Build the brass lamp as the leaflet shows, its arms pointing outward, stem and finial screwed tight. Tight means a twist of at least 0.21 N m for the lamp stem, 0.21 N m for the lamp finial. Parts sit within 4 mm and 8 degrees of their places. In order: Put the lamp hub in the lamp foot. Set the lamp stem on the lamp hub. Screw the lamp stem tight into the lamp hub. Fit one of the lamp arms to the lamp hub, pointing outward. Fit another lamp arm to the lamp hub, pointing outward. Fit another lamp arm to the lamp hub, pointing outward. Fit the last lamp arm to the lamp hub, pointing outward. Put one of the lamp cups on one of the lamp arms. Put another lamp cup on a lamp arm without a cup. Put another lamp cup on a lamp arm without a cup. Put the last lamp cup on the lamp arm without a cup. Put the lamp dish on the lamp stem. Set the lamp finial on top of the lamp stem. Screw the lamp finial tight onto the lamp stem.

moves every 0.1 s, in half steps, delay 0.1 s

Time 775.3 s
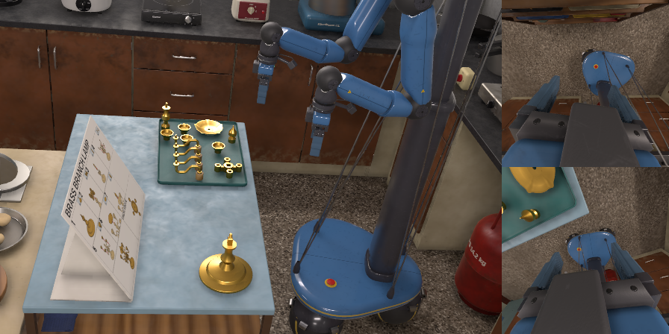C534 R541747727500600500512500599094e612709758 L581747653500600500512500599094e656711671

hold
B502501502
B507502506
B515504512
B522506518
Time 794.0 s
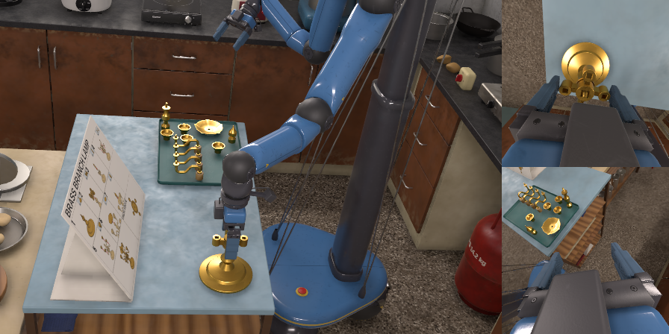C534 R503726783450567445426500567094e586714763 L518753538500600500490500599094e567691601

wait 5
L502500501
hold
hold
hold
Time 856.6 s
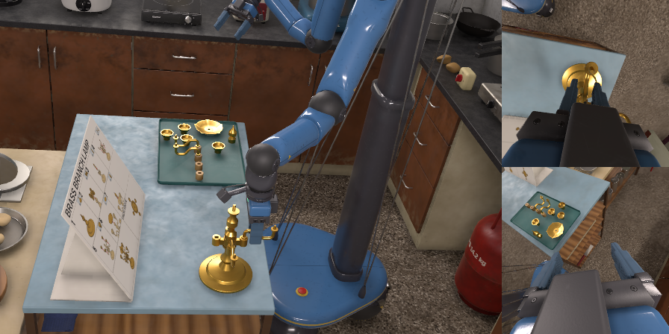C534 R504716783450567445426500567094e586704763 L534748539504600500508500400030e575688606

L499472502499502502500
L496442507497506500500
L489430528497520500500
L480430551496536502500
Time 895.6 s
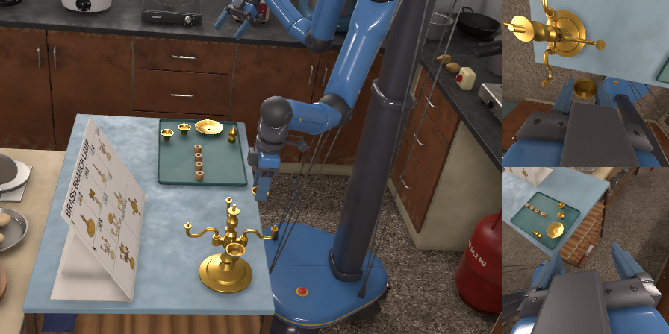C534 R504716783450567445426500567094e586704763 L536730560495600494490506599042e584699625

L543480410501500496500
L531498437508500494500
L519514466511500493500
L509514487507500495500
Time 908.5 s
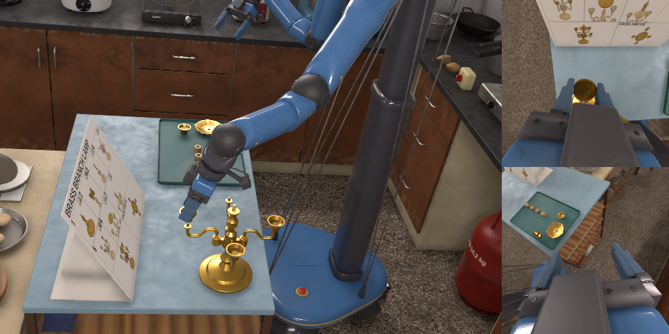C534 R504716783450567445426500567094e586704763 L490730536466594504512500599042e560673596

L503508500
L503508500500500500500
L502510501
L500510500
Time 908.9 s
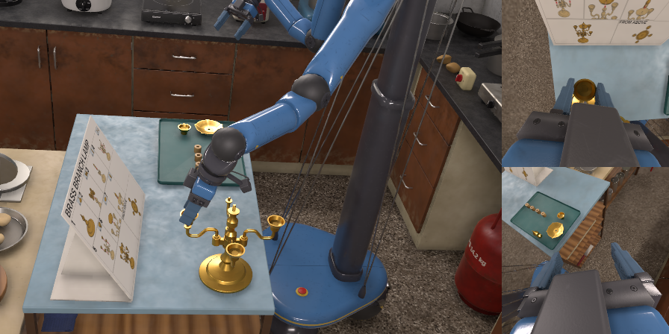C534 R504716783450567445426500567094e586704763 L491732535466594505512499599042e560672595

L500508500
L502508501
L502508501
L500508500
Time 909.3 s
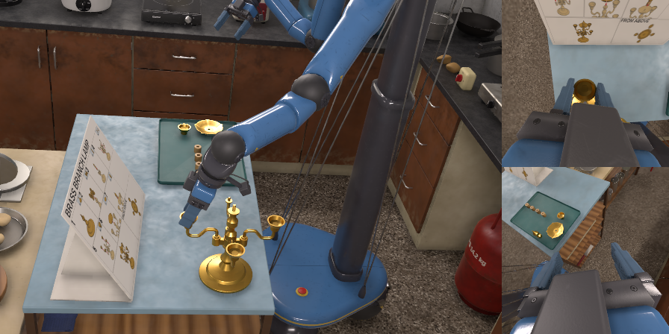C534 R504716783450567445426500567094e586704763 L491735536466594504512500599042e560672595

hold
L503504500500500500519
hold
hold
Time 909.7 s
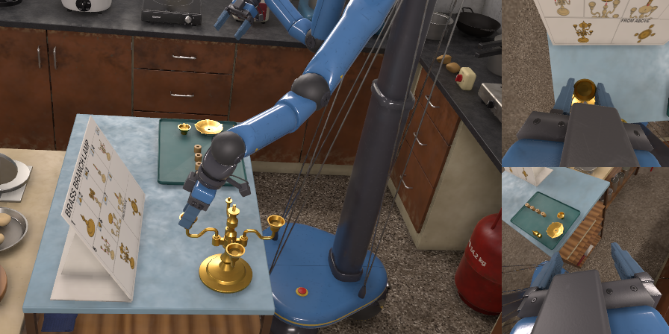C534 R504716784450567445426500567094e586704763 L490735536466594504512500599042e560672595

hold
hold
L500498500
hold
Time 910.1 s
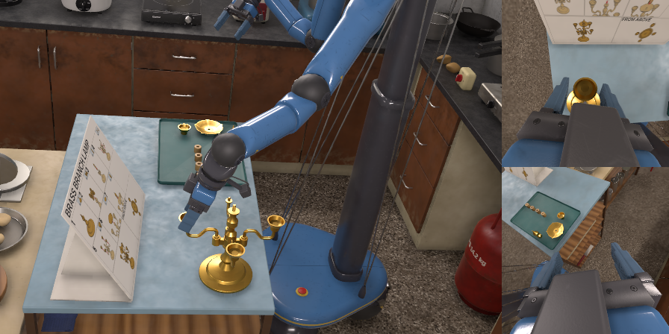C534 R504716783450567445426500567094e586704763 L491736535466594504512499599061e560672595

hold
hold
hold
L499470504
L498444514
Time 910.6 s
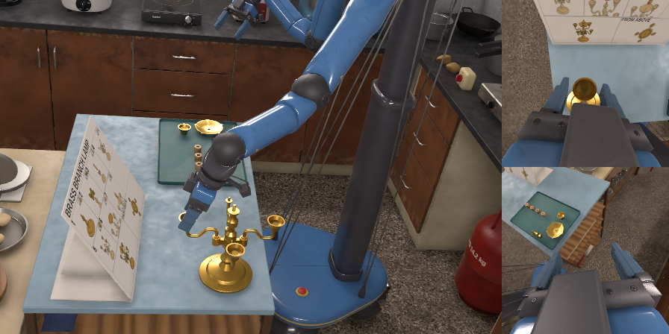C534 R504716783450567445426500567094e586704763 L491735536466594504512500599061e560672595

L498442543500500497500
L494456574
L492482598500500497500
L489506614500502497500
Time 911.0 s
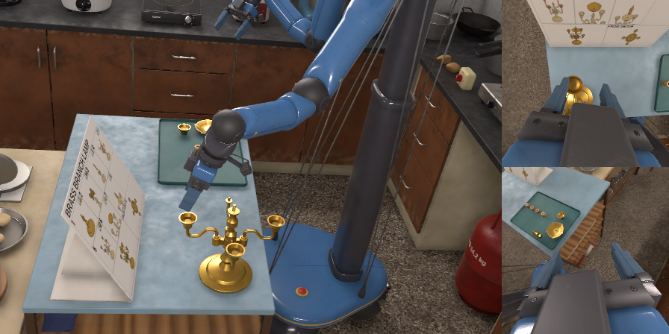C534 R504716783450567445426500567094e586704763 L490724544467594504511500599061e562678602

L488522619501502496500
L489528620501500496500
L491530618501500496500
L489528617
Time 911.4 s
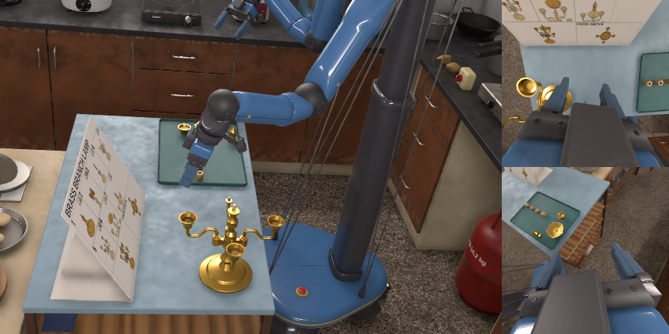C534 R504716783450567445426500567094e586704763 L488727570470595503512500599061e565689618

L489528617500500497500
L491528618501500496500
L489528617501500496500
L489528617
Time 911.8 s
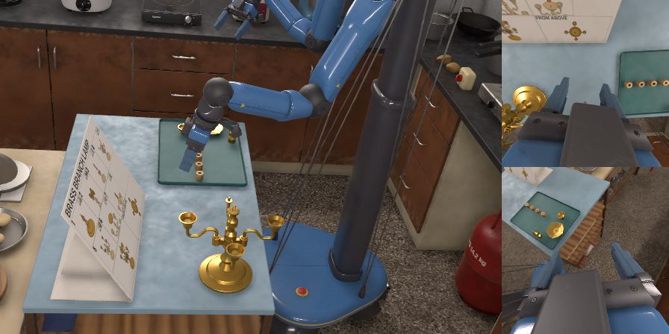C534 R504716783450567445426500567094e586704763 L485734596472596503512500599061e570696631

L489528617500500497500
L489528617501500496500
L490526616
L490528616500502497500
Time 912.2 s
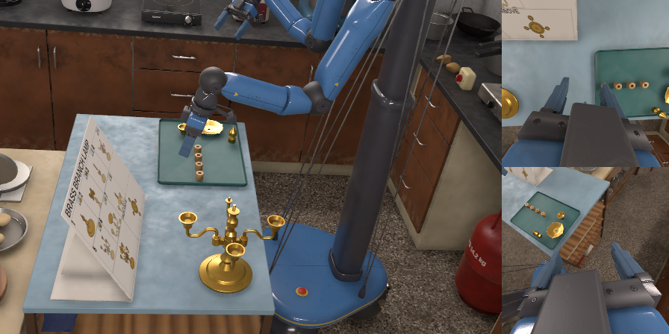C534 R504716783450567445426500567094e586704763 L483740622475597503511500599061e573699641

L489528617500502497500
L489528617501500496500
L489526617
L489526617500500497500
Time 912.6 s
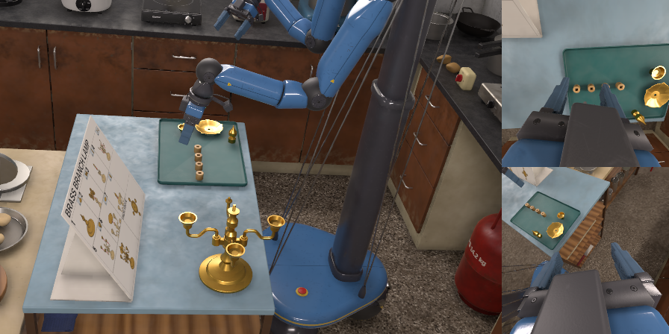C534 R504716783450567445426500567094e586704763 L481746648478597502512500599061e573699649

L489526617501500496500
L489526617
L489526617501500498500
L490526616500500497500
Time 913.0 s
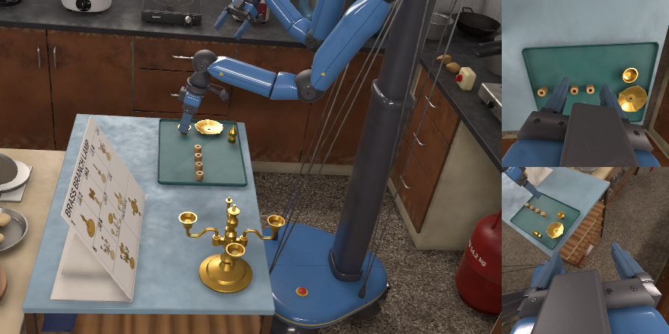C534 R504716783450567445426500567094e586704763 L478752674480598502511500599061e568697657

L491528611501502496500
L491532600
L493536570501500498500
L496536539
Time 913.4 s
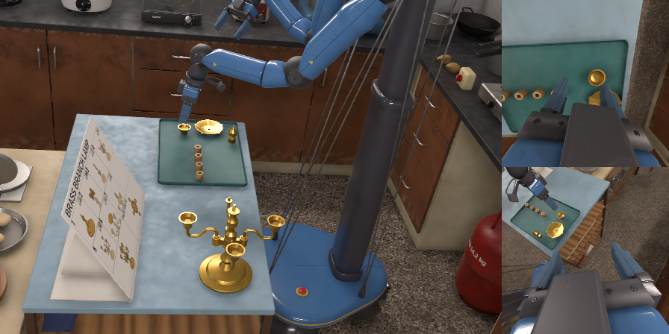C534 R504716783450567445426500567094e586704763 L476759698482598502512500599061e560691667

L498522514
L500506503
hold
hold
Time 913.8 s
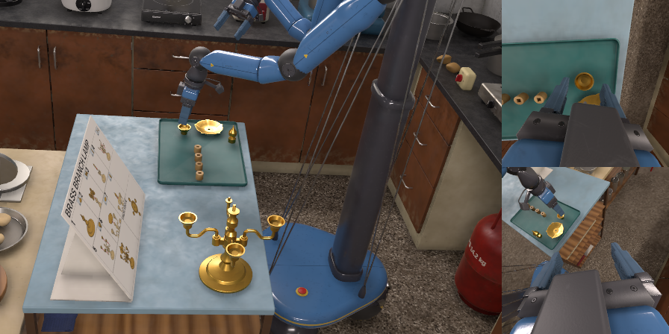C534 R504716783450567445426500567094e586704763 L476764704483598502511500599061e557688671

L498520499
L498540499498500499492
L498544499
L498538499
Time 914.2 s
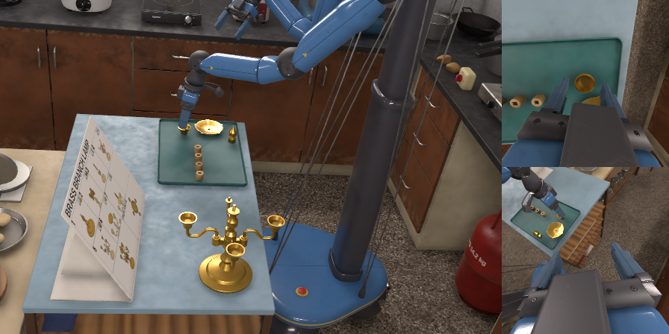C534 R504716783450567445426500567094e586704763 L476769703483599502512500599061e555687671

L500522500
L500504500502500501492
hold
L501500498500500500492
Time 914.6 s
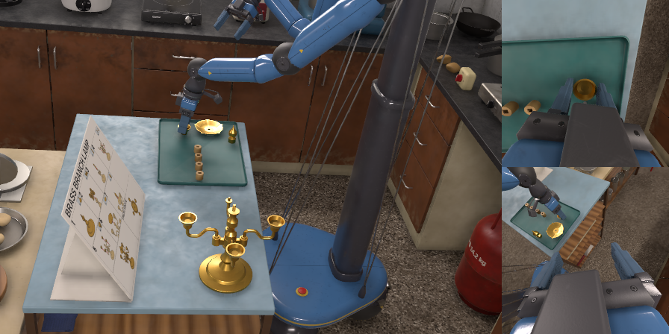C534 R503716783450567445426500567094e586704763 L475774703483599502512500599045e552685672

hold
L500500500
L501496498
L503478490500500500492
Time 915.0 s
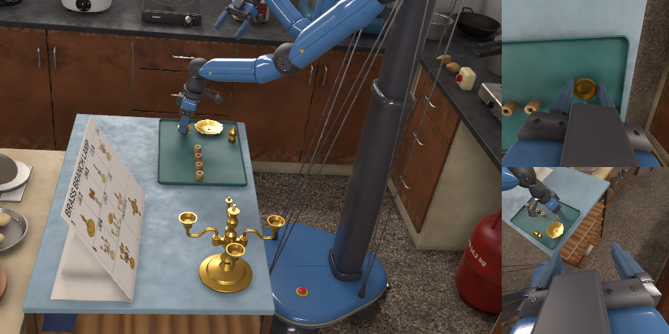C534 R504716783450567445426500567094e586704763 L475774703483599502512500599043e552685672

L507456474
L518450442
L527454410
L533460391
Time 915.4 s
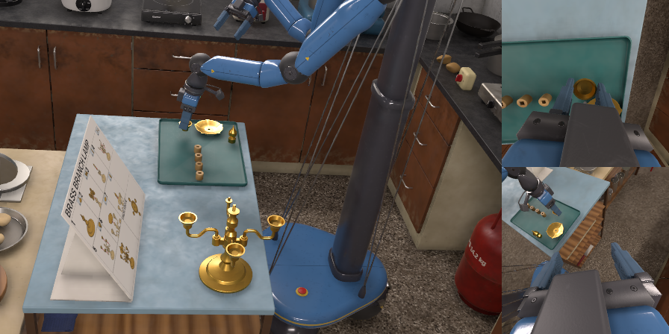C534 R503716784450567445426500567094e586704763 L477766697483599502512500599043e560691667

L532464385
L532468385
L533468388
L533466388
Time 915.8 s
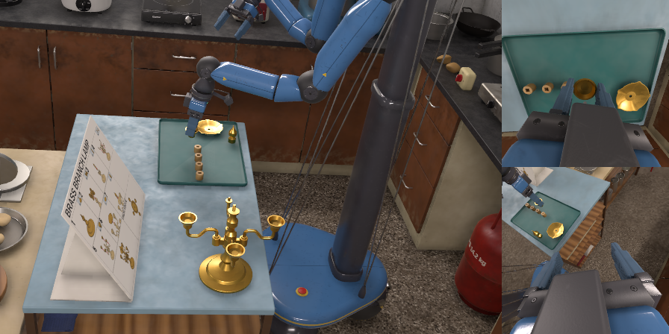C534 R504716783450567445426500567094e586704763 L484758673483598503512499599043e572699656

L534464387
L534466387
L532466385
L532466385
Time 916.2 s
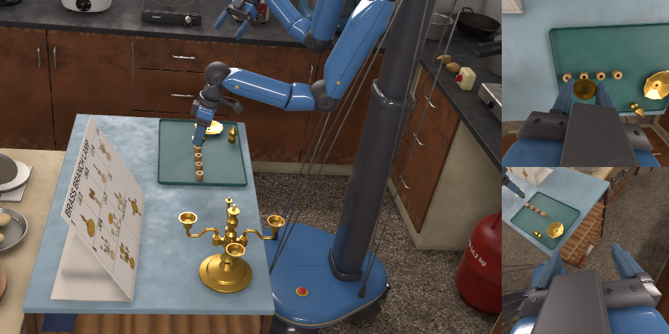C534 R504716783450567445426500567094e586704763 L491750648483598502512500599043e581701649

L531466387
L531466387
L534464387
L534464387
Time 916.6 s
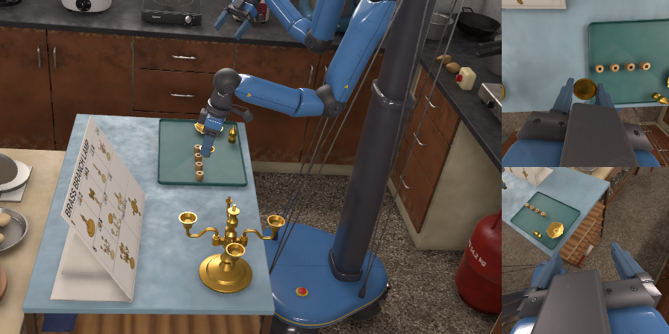C534 R504716783450567445426500567094e586704763 L498743624483598503512499599043e583702644

L532466385
L531464384
L532464385
L532464385
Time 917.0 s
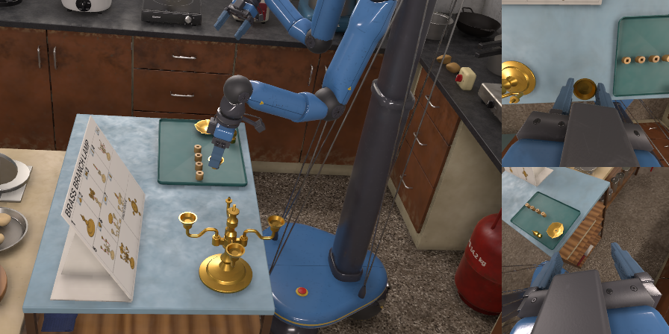C534 R504716783450567445426500567094e586704763 L505735599483598503512499599043e581700636

L533466388
L530472394
L528478406
L519498432
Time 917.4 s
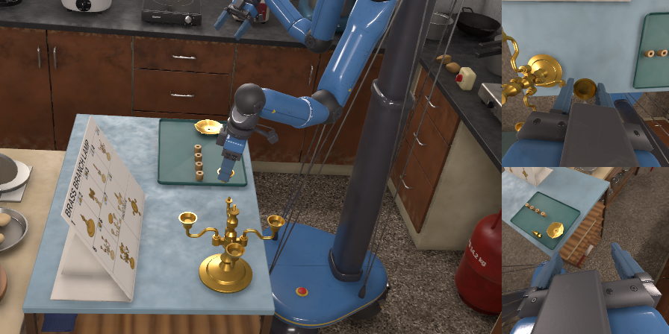C534 R504716783450567445426500567094e586704763 L512728575483598503512499599043e577697625

L511514459
L506514484
L503504497
hold
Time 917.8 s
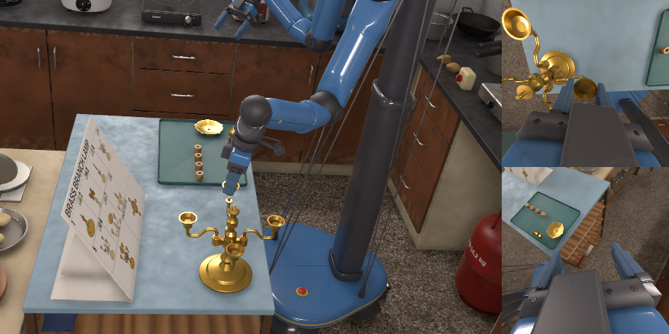C534 R504716783450567445426500567094e586704763 L515729564483599502512500599043e576695620

hold
hold
L500504500
L500508500
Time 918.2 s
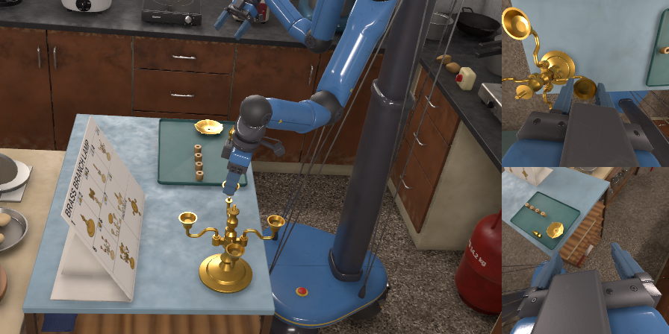C534 R504716783450567445426500567094e586704763 L515729564483599502512500599043e577695620

L500510500499500502500
L500510500
L502510501
L502510501
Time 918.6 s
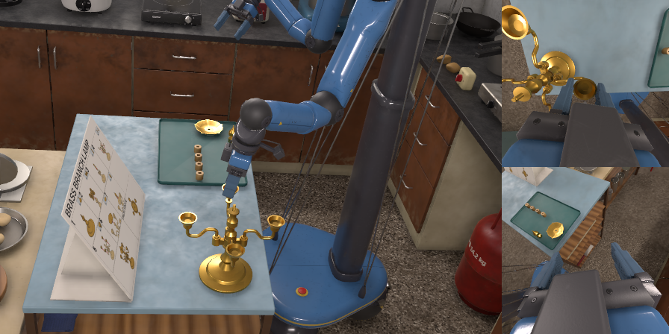C534 R504716783450567445426500567094e586704763 L515732564483598501512501599043e577695620

L500510500
L500510500
L500510500
L500508500
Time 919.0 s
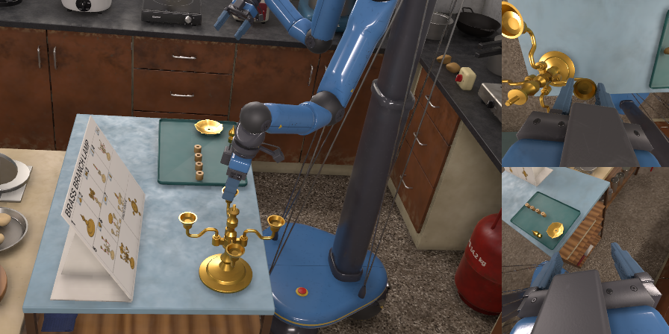C534 R504716783450567445426500567094e586704763 L515734564483598501512501599043e578696621

L500504500
L500504500502500501517
hold
hold
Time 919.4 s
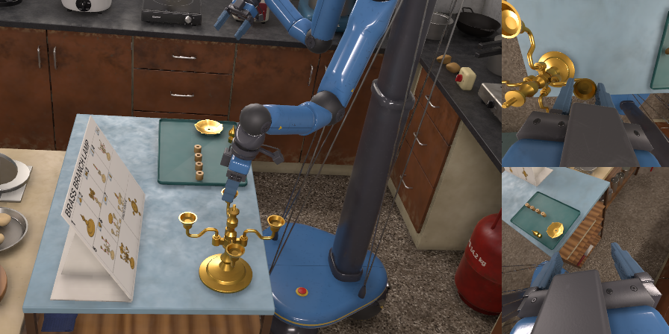C534 R504716784450567445426500567094e586704763 L515735565482598502512501599043e578696621

hold
L500502500
hold
hold
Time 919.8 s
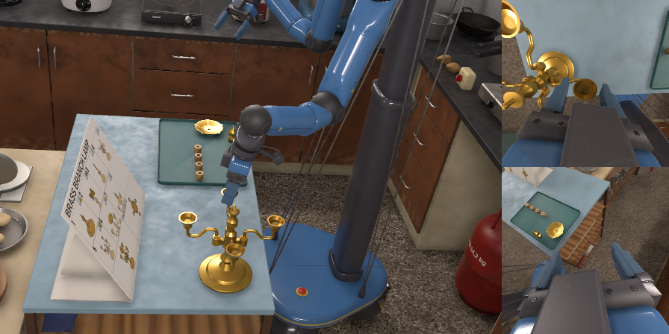C534 R504716783450567445426500567094e586704763 L515736564482598502512500599060e578696621

hold
hold
L499472504497500500500
L498446511495502503500
L494444537496506502500
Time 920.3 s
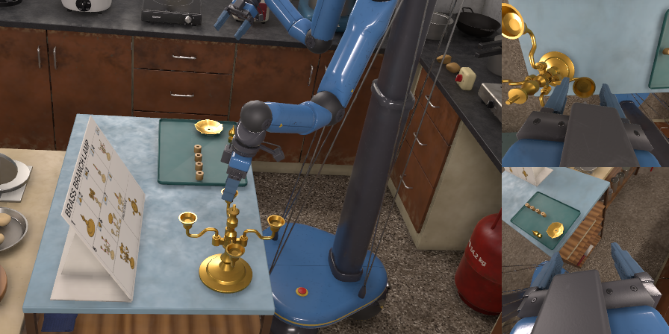C534 R504716783450567445426500567094e586704763 L515731565481598501512502599060e578696621

L491458566498508499500
L488484590500510497500
L487510607500512497534
L486526615501514496500
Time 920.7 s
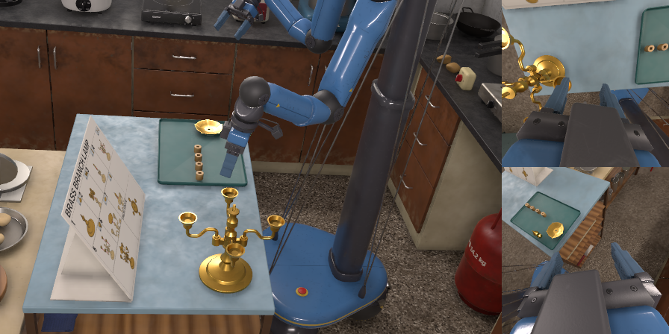C534 R504716783450567445426500567094e586704763 L513725581482598500518503598060e579698627

L486534615501514496500
L487536613502514494500
L487534613502514494500
L487534613502514494500
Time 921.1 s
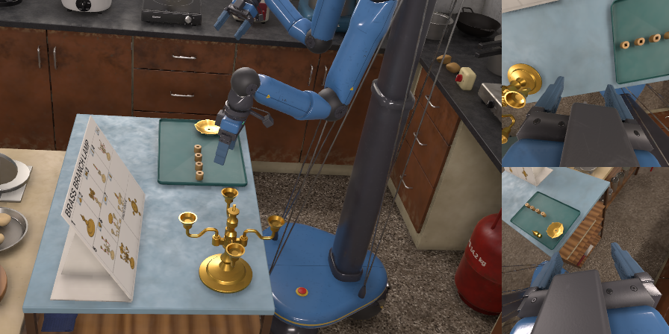C534 R504716783450567445426500567094e586704763 L510732606486599502529502596086e584701639

L487536613502514494500
L486536612501514496500
L486534612500514494500
L486534612500514497500
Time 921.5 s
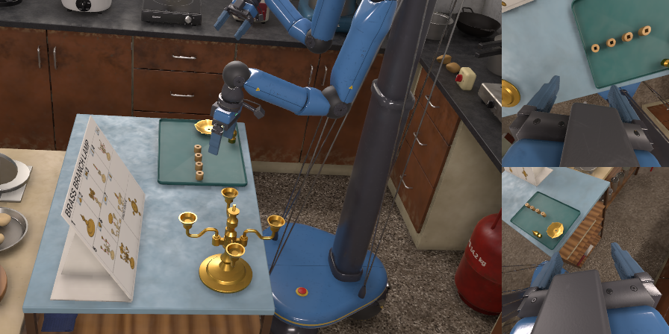C534 R504716783450567445426500567094e586704763 L507740631491600503539501592094e588703645

L486534612500514497500
L486534612501514496500
L485534613501514496500
L485534613500514497500
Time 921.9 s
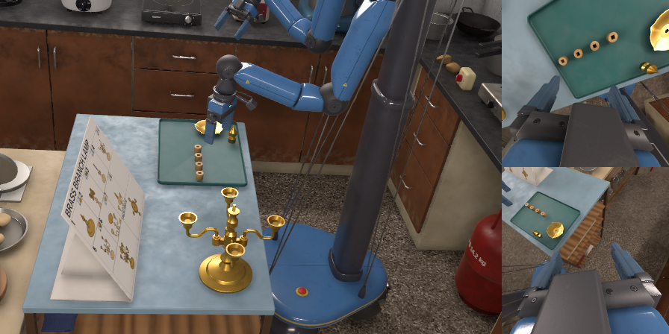C534 R504716783450567445426500567094e586704763 L504747656494600503548500587094e587703650

L485534613500514497500
L484532610500514497500
L486532612500514497500
L485534613500514497500
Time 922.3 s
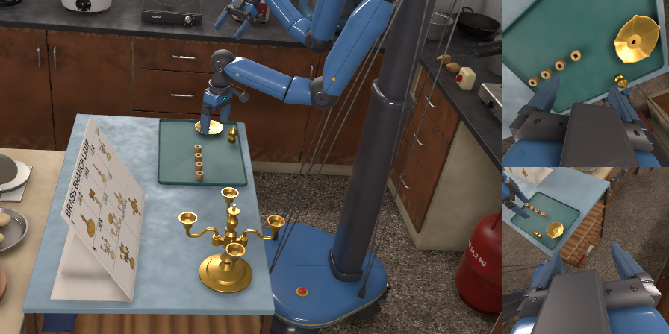C534 R504716783450567445426500567094e586704763 L501755681497600501558500582094e580701656

L483534612500514497500
L485534606498512499500
L486538596498510499500
L490540567500508497500
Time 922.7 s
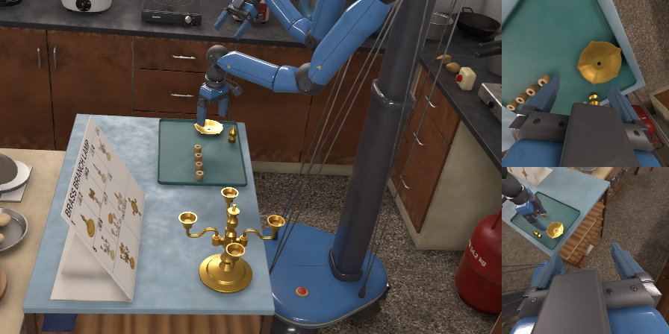C534 R504716783450567445426500567094e586704763 L498763704499600500565501576094e570696666

L494536537501506498500
L497522516
hold
hold
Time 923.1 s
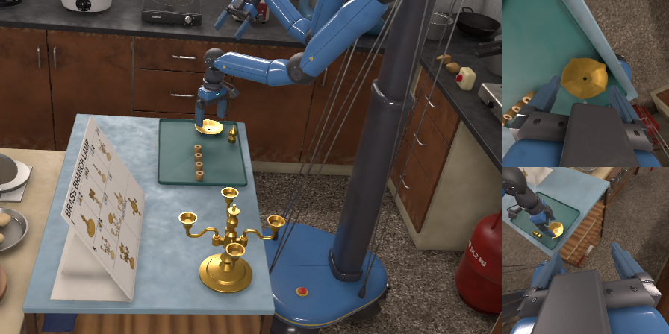C534 R504716783450567445426500567094e586704763 L497769712501600499568500573094e564692673

hold
L500500500
L500504500
L500510500
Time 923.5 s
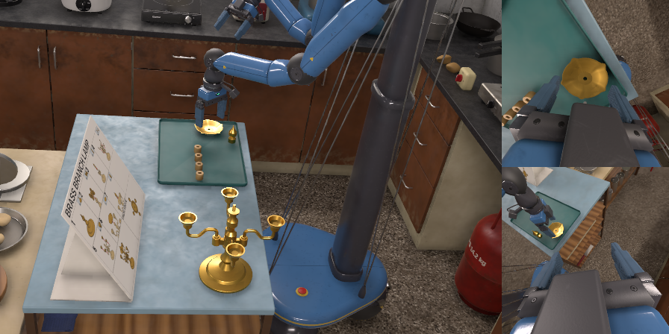C534 R504716783450567445426500567094e586704763 L497769712500600500568500573094e564692673

L498510499
L497508500
L500510500
L500510500
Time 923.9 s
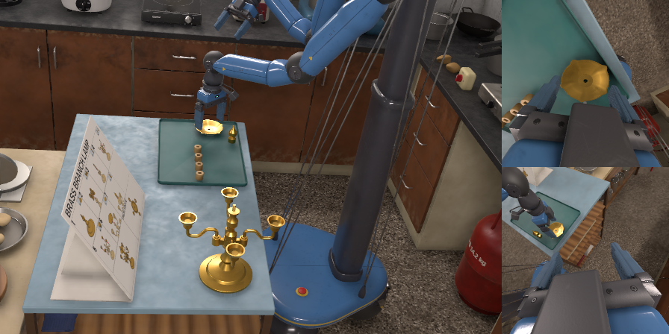C534 R504716783450567445426500567094e586704763 L497772712500600500568500573094e563691673

L500510500
L500510500
L500510500
L500510500
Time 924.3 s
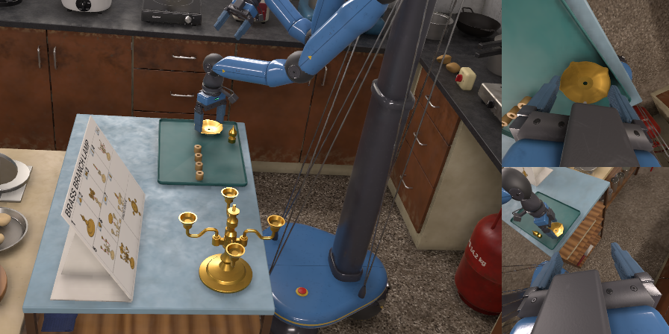C534 R504716783450567445426500567094e586704763 L497774712500600500568500573094e562691674

L500508500
L500508500
L500510500
L500508500
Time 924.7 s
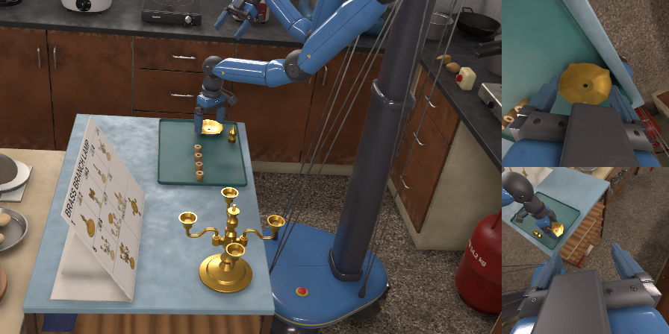C534 R504716783450567445426500567094e586704763 L497776712500600500568500573094e562690674

L501504498
L500502500
L500500500500500500492
hold
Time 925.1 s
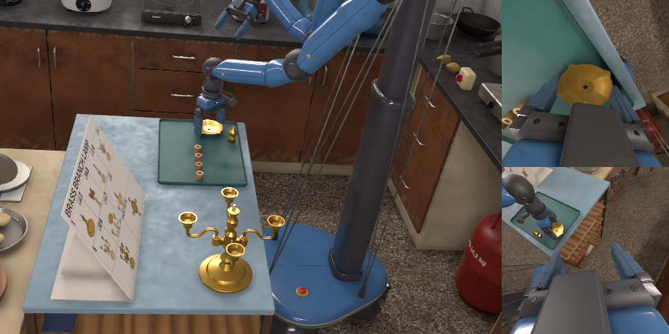C534 R504716783450567445426500567094e586704763 L497778712500600500568500573094e561690674

hold
hold
hold
L500500500500500500492
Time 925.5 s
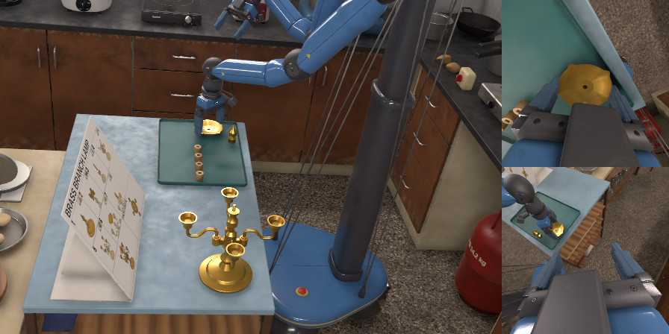C534 R504716783450567445426500567094e586704763 L497777712500600500568500573091e561690674

hold
L500500500502500501492
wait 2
L502478491
L504456474
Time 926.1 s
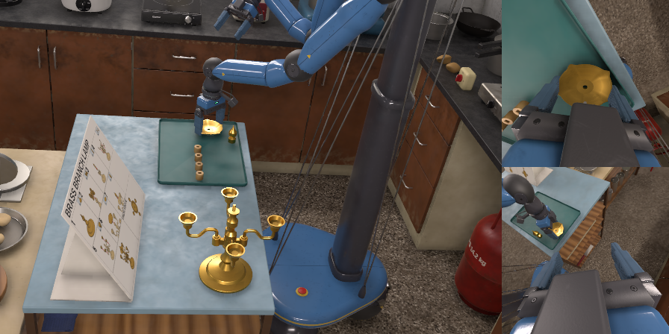C534 R504716783450567445426500567094e586704763 L497777712500600500568500573091e561690674

L507450443
L513452411
L516456395
L516460390
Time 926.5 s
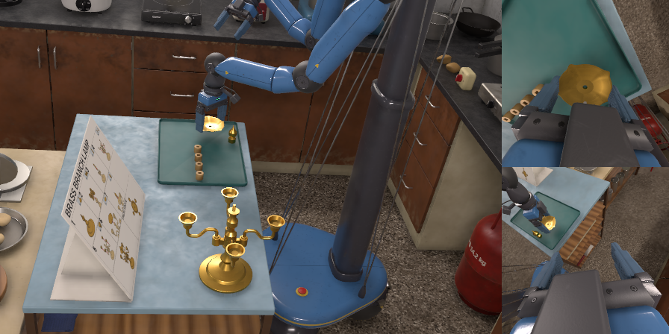C534 R503716784450567445426500567094e586704763 L498767700500600501568500573091e570696665

L514462388
L513464390
L513464390
L514464388
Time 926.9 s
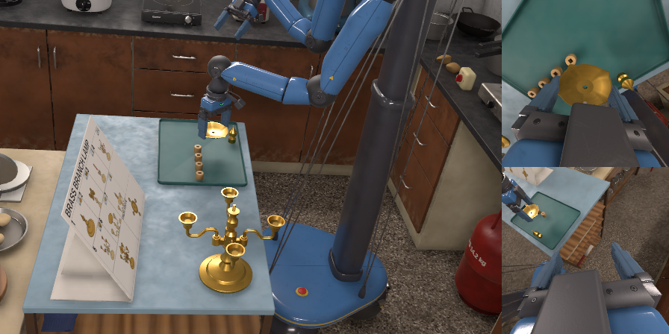C534 R504716783450567445426500567094e586704763 L502759676500600501568499573091e579701656

L515462387497498500500
L514462388
L514462388
L513462387
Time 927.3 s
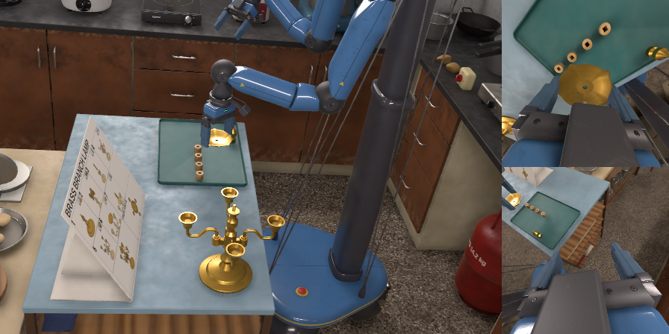C534 R504716783450567445426500567094e586704763 L505751651499600501567500574091e584702650

L513464387499500502500
L513462387497500503500
L513462387496500505500
L513462387496500505500
